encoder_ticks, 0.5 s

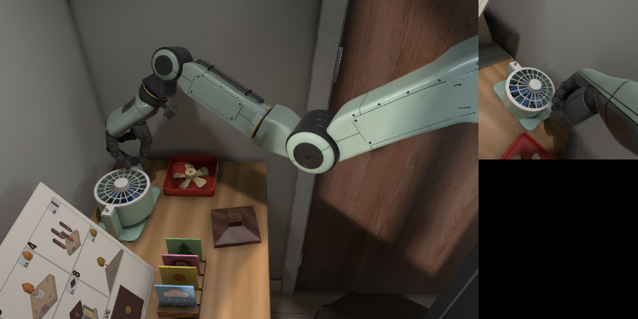R joints 27 40 71 22 -81 -35, 752 -240 863, -1 0 -100, 98 17 0, 14, tips 19 40 149, 31 74 150, 8 72 150, -13 49 76. Torso joints 581. Base. Camera 468 411 1426, 3 -76 -65, -100 -4 0
2354,2502,2852,2293,1131,1654,14,19,40,149,31,74,150,8,72,150,-13,49,76,581,0,0,2048

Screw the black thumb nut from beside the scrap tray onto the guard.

2312,2456,2937,2130,1161,1931,0,20,48,147,30,72,149,8,69,149,-13,50,71,581,0,0,2048
